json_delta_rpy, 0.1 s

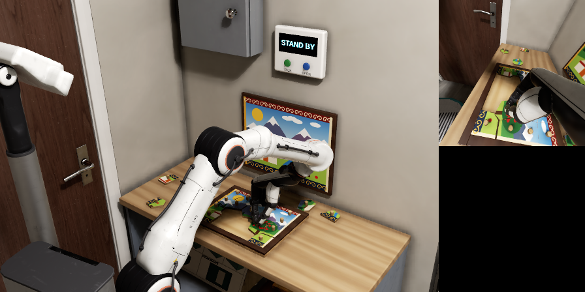R 587 -42 47, -38 11 -92, 37 93 -4, 0, tips 23 56 176, 24 73 178, 9 63 92, -15 60 82, -31 58 75. Base. Camera -584 -567 952, 78 44 -45, 47 -88 -5

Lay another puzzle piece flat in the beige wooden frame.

{"arm": {"thumb": {"thumb_x": 0.0, "thumb_y": -1.1, "thumb_z": 0.1}, "index": {"index_x": -0.1, "index_y": 1.5, "index_z": 0.2}, "little": {"little_x": -0.6, "little_y": 0.0, "little_z": 1.0}}}
